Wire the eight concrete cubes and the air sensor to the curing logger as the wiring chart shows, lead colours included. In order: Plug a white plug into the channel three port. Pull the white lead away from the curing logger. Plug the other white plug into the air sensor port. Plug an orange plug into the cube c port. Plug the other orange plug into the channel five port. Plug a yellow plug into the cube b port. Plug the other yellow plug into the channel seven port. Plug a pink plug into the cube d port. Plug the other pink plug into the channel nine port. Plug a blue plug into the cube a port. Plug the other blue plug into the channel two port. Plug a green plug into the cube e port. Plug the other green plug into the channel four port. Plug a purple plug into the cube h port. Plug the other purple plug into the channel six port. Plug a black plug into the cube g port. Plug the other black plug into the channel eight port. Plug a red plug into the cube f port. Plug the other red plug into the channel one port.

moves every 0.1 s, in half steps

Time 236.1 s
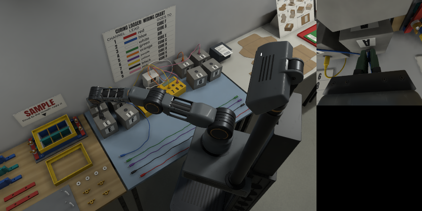C552 R399780482473587542416500446011e491719433

R500514500
R500518500
R500522500
R500524500
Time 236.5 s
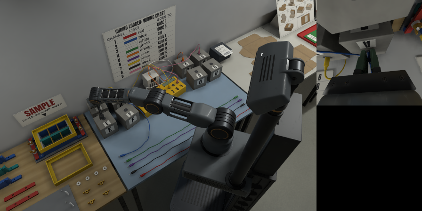C552 R399781482473586543416500447011e490720433

R500522500
R500518500
hold
hold
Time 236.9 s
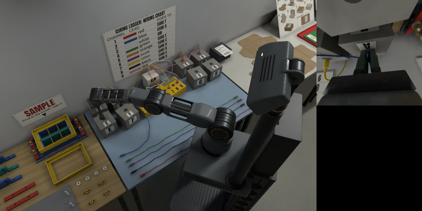C552 R399782482473586543415500447010e490720433

hold
hold
hold
hold
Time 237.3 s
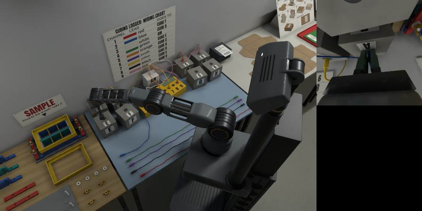C552 R399782482473586543415500447010e490720433

hold
hold
R500512500
R500508500
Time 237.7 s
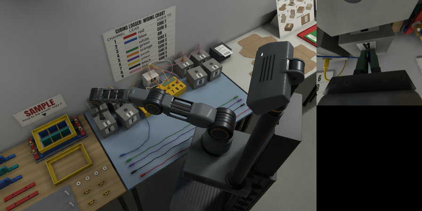C552 R399782482473586543415500447010e490720433

R502504501
R502500501
R502498501
hold
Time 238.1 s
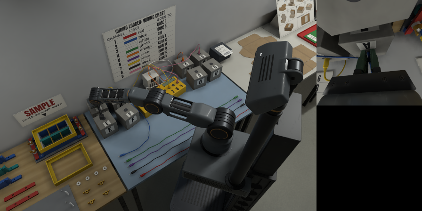C552 R399782482473587542416500446010e491719433

R501496498
hold
R500496500
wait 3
R500498500500500500514
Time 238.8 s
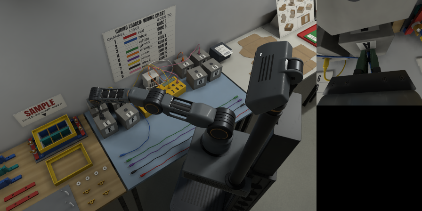C552 R399782482474587542416500446010e491720433

R500500500500500500509
hold
R501500498
hold
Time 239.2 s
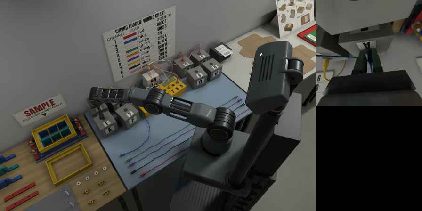C552 R399782482473587542416500446021e490720433

hold
hold
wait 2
R501500503
hold
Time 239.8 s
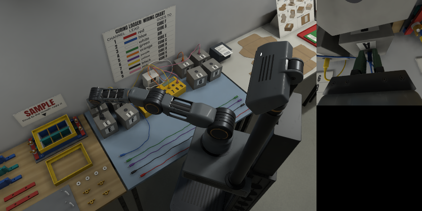C552 R399782482474587542416500446019e491720433

hold
hold
R501498498
R501494498
R503486495
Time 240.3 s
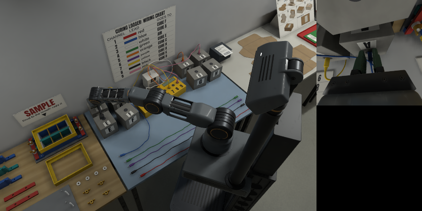C552 R400781482473587542416500446019e491719433

R507480490
R510466483
R517458473
R525452459
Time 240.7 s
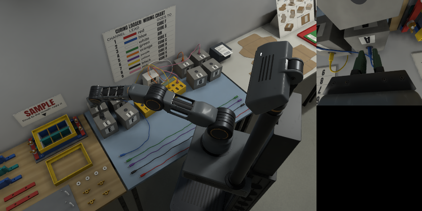C552 R402775478473587542416500446019e492709431

R535452448496500498500
R539462439490502498500
R539476434485504500500
R537496433477506498500
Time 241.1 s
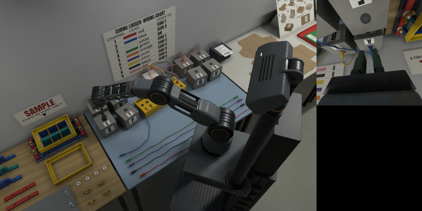C552 R409767466474589537415497447019e498692426

R534508436469508495500
R530516439465508495500
R527518437464508497500
R527518436463508499500
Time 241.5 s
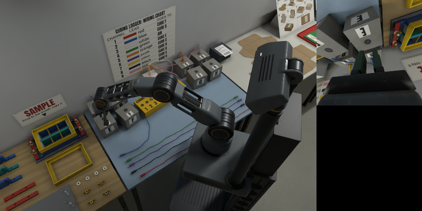C552 R416770453477596517412487454019e501686424

R526516435461510498500
R526516435461510498500
R524514434461510498500
R523510436463512499500
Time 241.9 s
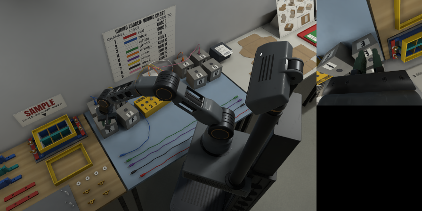C552 R421773439479597493409477465019e504683423

R519508438463512499500
R519504440463512499500
R519502440463514499500
R516502441465514499500
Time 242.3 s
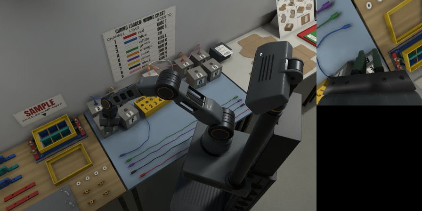C552 R425774426478593470406471481019e505681423

R514502445464516501500
R513498449464516501500
R512496450467518500500
R511496452467518500500
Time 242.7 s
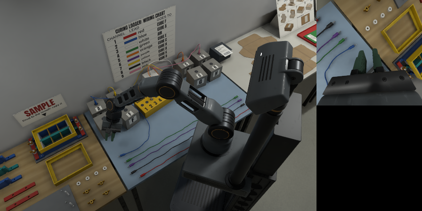C552 R428773415472583452405468500019e506680422

R511496457469520501500
R510496465469522501500
R508496468471522502500
R506498472471524500500
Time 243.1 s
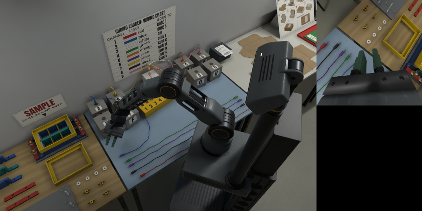C552 R430773407463570440407470522019e507678422

R506500477473526501500
R507502481473526501500
R506504487476528500500
R506506492478530499500
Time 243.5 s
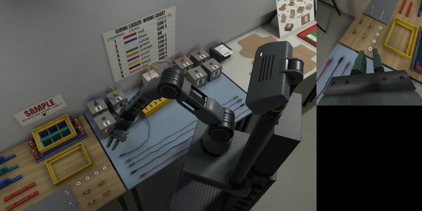C552 R431773402450558436414476545019e508678421

R506506496478530499500
R506510501481530498500
R508516506482532496500
R510518511484534497500
